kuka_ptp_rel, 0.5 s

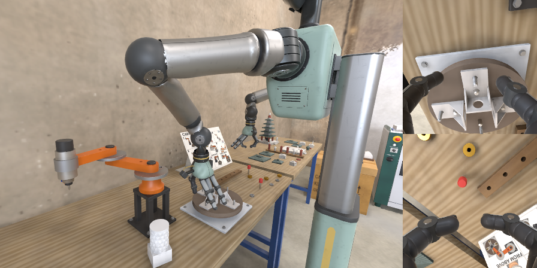R joints 83 66 -107 120 -70 -14 91, 393 -325 181, 0 0 -100, 63 78 0, 22, tips 0 -21 129, 23 101 130, 0 19 131, -23 102 129. L joints 77 64 -121 130 -53 -29 -45, 299 264 121, 1 -8 -100, 98 -19 3, 61, tips 0 40 144, 23 -103 129, 0 -39 146, -23 -103 129. Torso joints 885. Base. Camera -128 801 496, 62 -76 -19, -77 -64 4

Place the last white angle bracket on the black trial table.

R: PTP_REL {A1 -0.01, A2 -0.10, A3 0.00, A4 -0.18, A5 0.01, A6 0.08, A7 -0.07}
R: GRIP(22.6)
L: PTP_REL {A1 3.81, A2 21.26, A3 1.86, A4 -1.20, A5 -1.71, A6 5.36, A7 -28.65}
L: GRIP(62.6)
L: SET_ring({ring_x 0.0, ring_y 1.2, ring_z 0.3})
